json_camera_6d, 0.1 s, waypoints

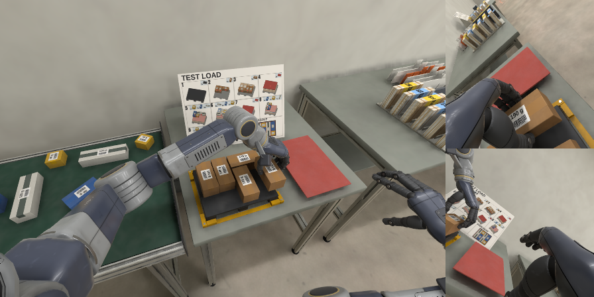R 405 128 528, -22 0 98, -22 -97 -5, 96, tips 15 -12 123, 21 106 124, 4 106 125, -13 107 122, -28 104 102. L 155 66 674, 0 69 73, -96 21 -20, 50, tips 15 -13 124, 21 -78 125, 4 -78 125, -13 -78 122, -28 -75 109. Base. Camera 644, 0 -69 -73
{"right": {"position": [0.405, 0.128, 0.528], "rotation": [-0.950, 0.227, -0.212, -0.221, -0.974, -0.053], "gripper": 0.096, "thumb": [0.015, -0.012, 0.123], "index": [0.021, 0.106, 0.124], "middle": [0.004, 0.106, 0.125], "ring": [-0.013, 0.107, 0.122], "little": [-0.028, 0.104, 0.102]}, "left": {"position": [0.155, 0.066, 0.674], "rotation": [0.291, 0.696, -0.656, -0.957, 0.210, -0.202], "gripper": 0.050, "thumb": [0.015, -0.013, 0.124], "index": [0.021, -0.078, 0.125], "middle": [0.004, -0.078, 0.125], "ring": [-0.013, -0.078, 0.122], "little": [-0.028, -0.075, 0.109]}, "base": [0.000, 0.000, 0.000]}

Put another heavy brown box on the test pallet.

{"right": {"position": [0.404, 0.128, 0.528], "rotation": [-0.950, 0.228, -0.211, -0.223, -0.974, -0.048], "gripper": 0.096, "thumb": [0.015, -0.012, 0.123], "index": [0.021, 0.106, 0.124], "middle": [0.004, 0.106, 0.125], "ring": [-0.013, 0.107, 0.122], "little": [-0.028, 0.104, 0.102]}, "left": {"position": [0.153, 0.078, 0.690], "rotation": [0.293, 0.698, -0.653, -0.956, 0.215, -0.199], "gripper": 0.034, "thumb": [0.015, -0.024, 0.123], "index": [0.021, -0.072, 0.124], "middle": [0.004, -0.074, 0.124], "ring": [-0.013, -0.076, 0.122], "little": [-0.028, -0.075, 0.109]}, "base": [0.000, -0.001, 0.000]}
